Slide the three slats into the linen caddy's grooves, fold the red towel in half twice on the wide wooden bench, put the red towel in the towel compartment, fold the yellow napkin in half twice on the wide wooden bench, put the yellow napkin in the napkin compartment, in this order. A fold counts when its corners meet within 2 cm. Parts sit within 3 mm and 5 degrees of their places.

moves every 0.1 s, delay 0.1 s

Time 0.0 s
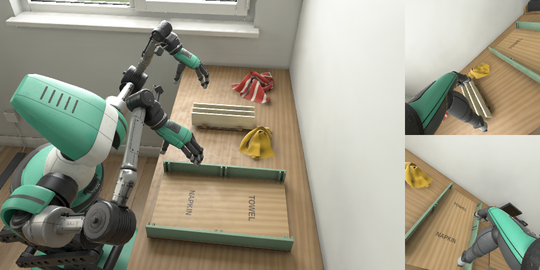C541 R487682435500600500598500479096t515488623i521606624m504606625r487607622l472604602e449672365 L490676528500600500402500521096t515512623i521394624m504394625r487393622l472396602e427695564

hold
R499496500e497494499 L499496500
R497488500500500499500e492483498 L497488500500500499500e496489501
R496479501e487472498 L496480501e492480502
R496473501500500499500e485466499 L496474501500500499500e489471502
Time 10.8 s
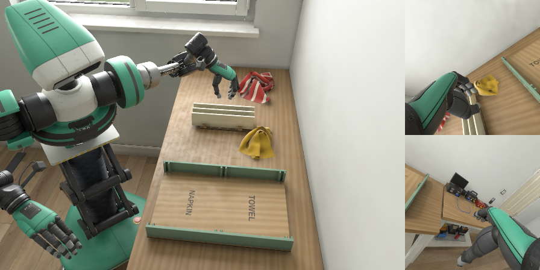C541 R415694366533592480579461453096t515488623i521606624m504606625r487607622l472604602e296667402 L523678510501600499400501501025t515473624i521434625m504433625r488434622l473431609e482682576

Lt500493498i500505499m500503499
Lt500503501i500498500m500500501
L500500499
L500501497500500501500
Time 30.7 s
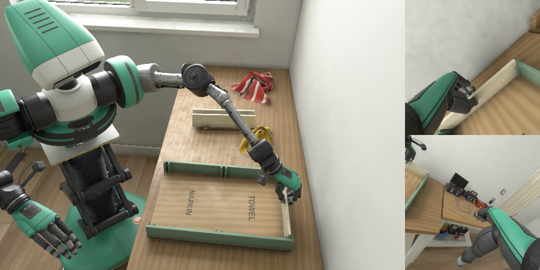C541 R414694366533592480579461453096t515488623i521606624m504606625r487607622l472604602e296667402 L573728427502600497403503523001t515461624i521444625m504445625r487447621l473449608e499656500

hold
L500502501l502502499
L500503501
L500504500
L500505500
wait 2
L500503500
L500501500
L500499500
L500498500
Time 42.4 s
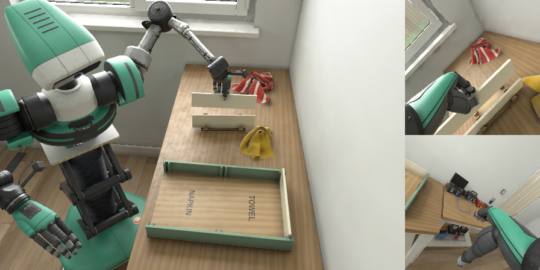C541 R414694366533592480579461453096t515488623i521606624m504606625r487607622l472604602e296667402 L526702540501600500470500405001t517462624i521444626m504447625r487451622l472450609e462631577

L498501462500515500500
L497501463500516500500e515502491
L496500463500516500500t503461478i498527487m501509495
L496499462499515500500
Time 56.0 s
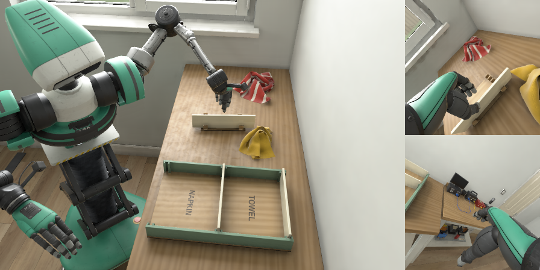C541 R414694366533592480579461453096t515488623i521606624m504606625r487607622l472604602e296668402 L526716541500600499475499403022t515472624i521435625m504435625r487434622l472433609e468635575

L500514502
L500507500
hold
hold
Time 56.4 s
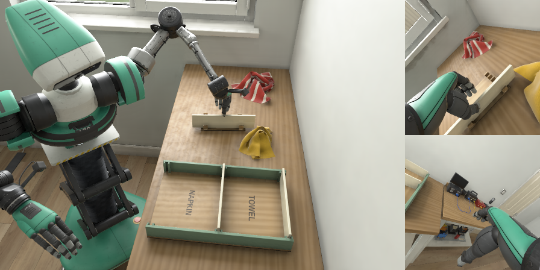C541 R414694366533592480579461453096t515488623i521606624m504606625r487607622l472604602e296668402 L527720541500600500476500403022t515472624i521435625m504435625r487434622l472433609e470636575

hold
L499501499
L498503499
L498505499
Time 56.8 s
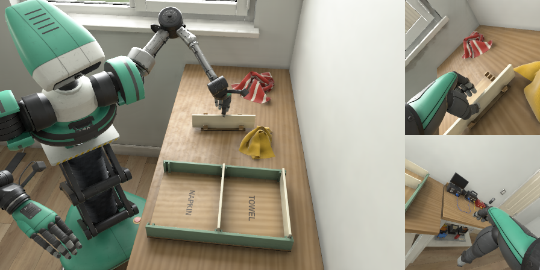C541 R415694366533592480579461453096t515488623i521606624m504606625r487607622l472604602e296668402 L526721541500600500475500403022t515472624i521435625m504435625r487434622l472433609e470636575

L497507499
L498509499
L499509500
L500508500
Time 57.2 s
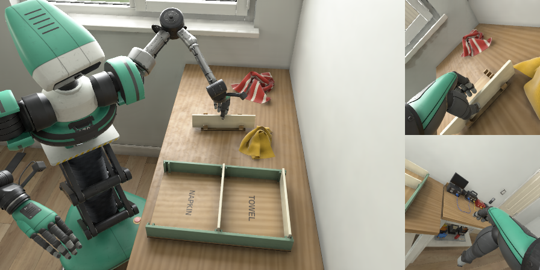C541 R414694366533592480579461453096t515488623i521606624m504606625r487607622l472604602e296668402 L525724540500600500475500403022t515472624i521435625m504435625r487434622l472433609e472637574

L500508500
L500507500
L500504500
hold
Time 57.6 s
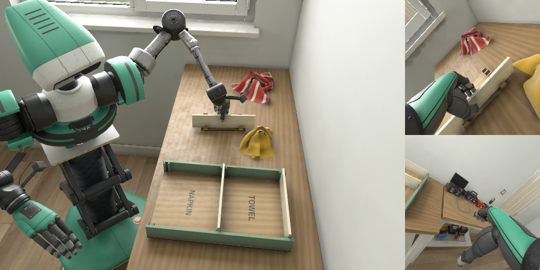C541 R415694366533592480579461453096t515488623i521606624m504606625r487607622l472604602e296668402 L525727540500600500475500403022t515472624i521435625m504435625r487434622l472433609e473638574

hold
Lt500498500i500503500m500503500r500503500l500503500
Lt500496500i500505500m500505500r500505500l500505500
Li500505500m500505500r500505500
Lt500496500i500506500m500505500r500505500l500505500
Lt500497500i500506500m500505500r500505500l500505500
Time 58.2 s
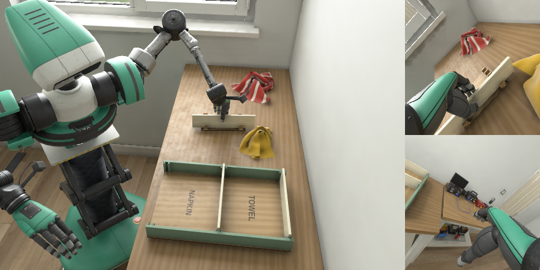C541 R415694366533592480579461453096t515488623i521606624m504606625r487607622l472604602e296668402 L525727540500600500475500403013t515468624i521440626m504440625r487440622l472438609e473638574

Lt500497501i500506500m500505500r500505500l500505500
Lt500497501i500506500m500505500r500506500l500505500
Lt499501500i500501500m500505500r500506500l500505500
Lt500492497i500506498m500502499r500507500l500506500
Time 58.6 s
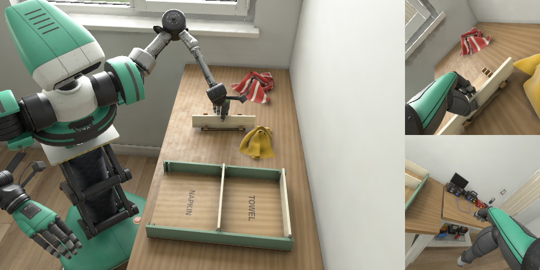C541 R414694366533592480579461453096t515488623i521606624m504606625r487607622l472604602e296668402 L525727540500600500476500403007t515467625i521445626m504446626r487446622l472444609e473638574

Lt502476490i499513494m501504497
Lt504463482i498521490m501507495
Lt505461479i498524488m501509495
Lt504463480i497525487l500501500
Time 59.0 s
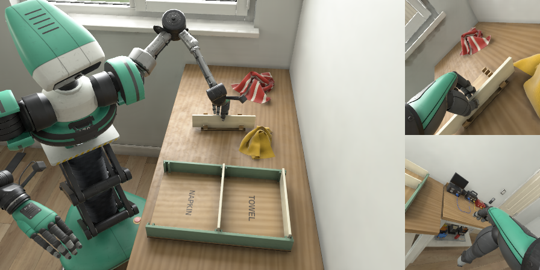C541 R415694366533592480579461453096t515488623i521606624m504606625r487607622l472604602e296668402 L525727540500600500476500403002t516463623i522444626m504447624r487450622l472448609e473638574

L500500500i497526487m500510495r501507497
hold
Lr501506497
L500500500r501503498
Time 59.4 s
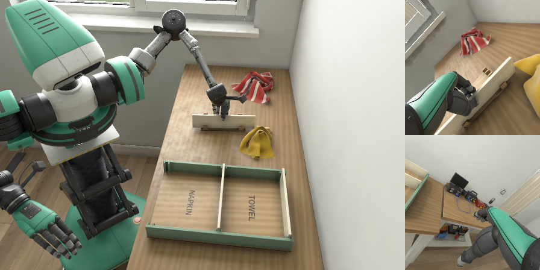C541 R414694366533592480579461453096t515488623i521606624m504606625r487607622l472604602e296668402 L525727540500600500475500403001t516463623i521445626m503448624r487452622l472449609e473638574

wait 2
L500498500r502505497
L500495500
L500492500
L499489500
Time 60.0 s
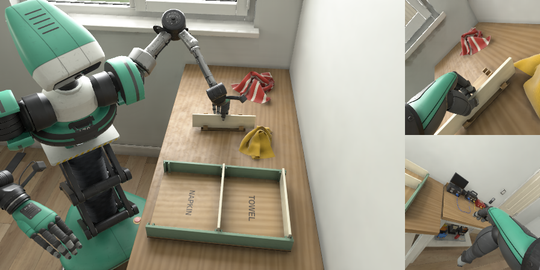C541 R415694366533592480579461453096t515488623i521606624m504606625r487607622l472604602e296668402 L525726541500600500475500403001t516463623i521444626m503448624r488451621l472449609e472637574

L499487500
L500487499
L500490500
L500492500
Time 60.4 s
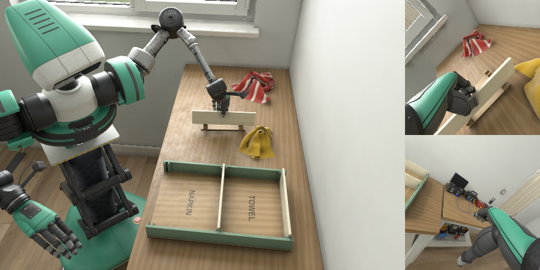C541 R414694366533592480579461453096t515488623i521606624m504606625r487607622l472604602e296668402 L525721540500600500475500403001t516463623i521444626m503448624r488452621l472449609e470636575

L500490500
L500486499500501500500
L500480492500504500500
L500477484500508500500t503464481r500504498
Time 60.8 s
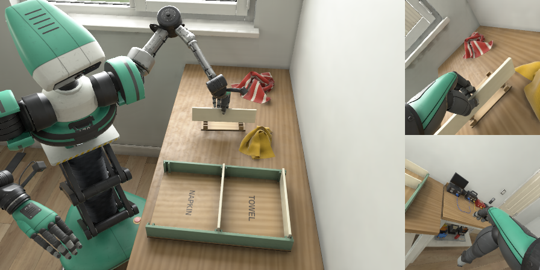C541 R415694366533592480579461453096t515488623i521606624m504606625r487607622l472604602e296668402 L525716540500600500474500403001t516463623i521444626m503448624r488452621l472449609e468634575

L500483477500511500500
L500492472500514500500
L501497469500515500500
L501497469500515500500
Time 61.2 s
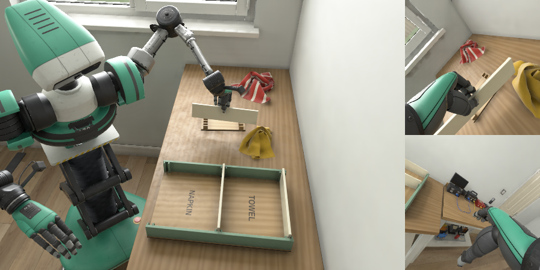C541 R414694366533592480579461453096t515488623i521606624m504606625r487607622l472604602e296668402 L526710529500600500457501410001t516462623i521444626m503448624r487452621l472449609e471636574

L500497470499516500500
L500497470499516500500
L500498470500515500500
L500499471500515500500
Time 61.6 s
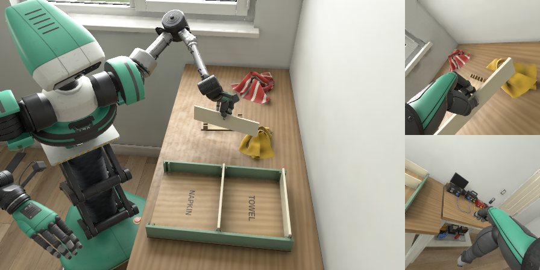C541 R414694366533592480579461453096t515488623i521606624m504606625r487607622l472604602e296668402 L526709514500600501435500424001t516462623i521444626m503448624r487452621l472449609e478640571

L500499470499515500500
L499497469499515500500t502465481i498527486m502510494r501505498
L499497470500516500500
L500498470500516500500
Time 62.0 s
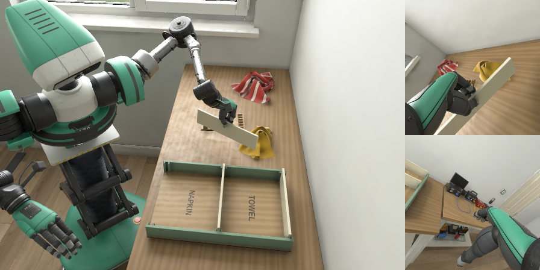C541 R415694366533592480579461453096t515488623i521606624m504606625r487607622l472604602e296668402 L526708501500600501419500441001t516462623i520444626m504448624r487452621l472449609e484646567

L499498469499515500500
L497498469499515500500e514514488
L493498468499515500500e511505486
L489498467499515499500
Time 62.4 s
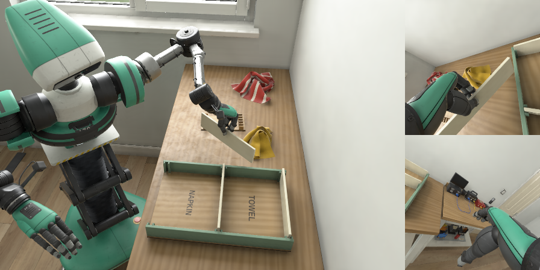C541 R415694366533592480579461453096t515488623i521606624m504606625r487607622l472604602e296668402 L525707489500600500409500458001t516462623i520444626m504448624r487452621l472449609e491651562

L485498466499515499500e508491482
L482497466499516500500
L477497465499516500500
L473498465499515499500e502480476
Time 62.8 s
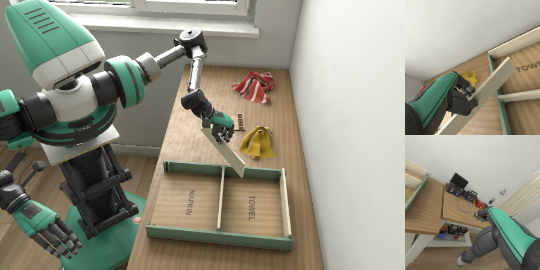C541 R415693366533592480579461453096t515488623i521606624m504606625r487607622l472604602e296667402 L519707475501600500402501480001t516462623i520444626m504448624r487452621l472449609e493644553

L470499466498514499500
L468500469498513500500
L466499471498511500500t501465482m501509495r501503498
L466499471499511499500
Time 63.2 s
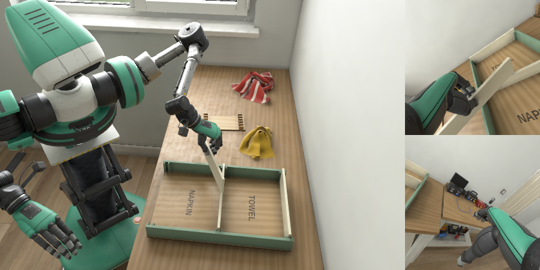C541 R415694366533592480579461453096t515488623i521606624m504606625r487607622l472604602e296668402 L504706459502600498400502502001t516462623i520445626m504448624r487452621l472449609e493635541

L466499472499511499500
L466499472498511500500
L467499472498511500500
L467500471499511500500e498494469
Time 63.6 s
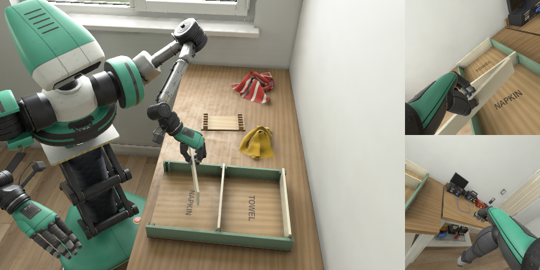C541 R415694366533592480579461453096t515488623i521606624m504606625r487607622l472604602e296668402 L490706446503600496402504518001t516462623i520445626m505448624r488452621l472449609e490628528

L465502472499511500500e504506468
L463504477499510499500e508514468
L461509488499506499500e509519470
L462513498499503500500e508521473
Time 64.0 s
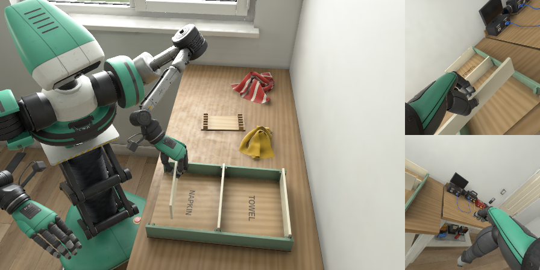C541 R415694366533592480579461453096t515488623i521606624m504606625r487607622l472604602e296667402 L474708436504600495405506531001t516462623i520445626m505448624r488452621l472449609e493632514

L471512503
L482506503
L491503502
hold
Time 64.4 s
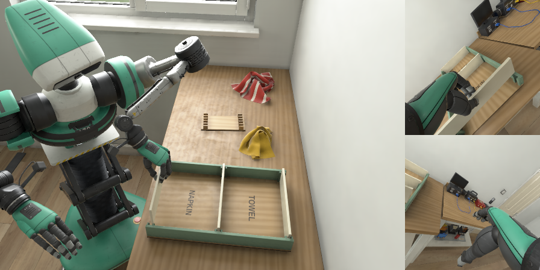C541 R415694366533592480579461453096t515488623i521606624m504606625r487607622l472604602e296668402 L466712437504600494405506532001t516462623i520445626m505448624r488452621l472449609e493635507

hold
L501499500500500501500
Lt500466482
hold
